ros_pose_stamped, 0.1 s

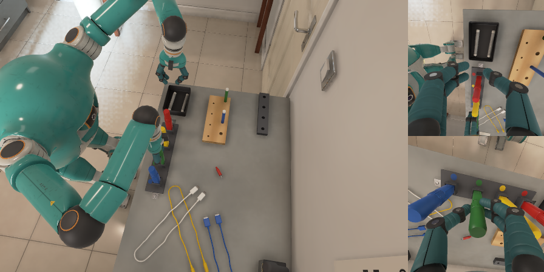R 438 -93 116, 0 0 -100, -27 96 0, 15, tips 0 -16 144, 12 14 145, -12 17 147. L 435 174 195, -13 0 -99, 99 0 -13, 25, tips 0 22 145, 12 -20 146, -12 -21 146. Base. Camera 639 -433 948, -6 46 -89, 99 15 2
right_pose: {position: {x: 0.4379, y: -0.0934, z: 0.1163}, orientation: {x: -0.139, y: 0.990, z: 0.000, w: 0.002}}
right_gripper: {position: 0.0151}
right_thumb: {thumb_x: 0.0000, thumb_y: -0.0165, thumb_z: 0.1445}
right_index: {index_x: 0.0115, index_y: 0.0141, index_z: 0.1454}
right_middle: {middle_x: -0.0115, middle_y: 0.0174, middle_z: 0.1467}
left_pose: {position: {x: 0.4352, y: 0.1744, z: 0.1953}, orientation: {x: -0.704, y: -0.707, z: 0.045, w: 0.045}}
left_gripper: {position: 0.0248}
left_thumb: {thumb_x: 0.0000, thumb_y: 0.0216, thumb_z: 0.1454}
left_index: {index_x: 0.0115, index_y: -0.0201, index_z: 0.1464}
left_middle: {middle_x: -0.0115, middle_y: -0.0206, middle_z: 0.1465}
base: {forward: 0.0000, left: 0.0000, turn_left: 0.000}

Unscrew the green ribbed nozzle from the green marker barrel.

right_pose: {position: {x: 0.4394, y: -0.0934, z: 0.1162}, orientation: {x: -0.369, y: 0.929, z: 0.000, w: -0.001}}
right_gripper: {position: 0.0004}
right_thumb: {thumb_x: 0.0000, thumb_y: 0.0031, thumb_z: 0.1354}
right_index: {index_x: 0.0115, index_y: 0.0017, index_z: 0.1403}
right_middle: {middle_x: -0.0115, middle_y: -0.0025, middle_z: 0.1387}
left_pose: {position: {x: 0.4352, y: 0.1744, z: 0.1951}, orientation: {x: -0.704, y: -0.707, z: 0.046, w: 0.045}}
left_gripper: {position: 0.0244}
left_thumb: {thumb_x: 0.0000, thumb_y: 0.0209, thumb_z: 0.1452}
left_index: {index_x: 0.0115, index_y: -0.0196, index_z: 0.1465}
base: {forward: 0.0000, left: 0.0001, turn_left: 0.000}
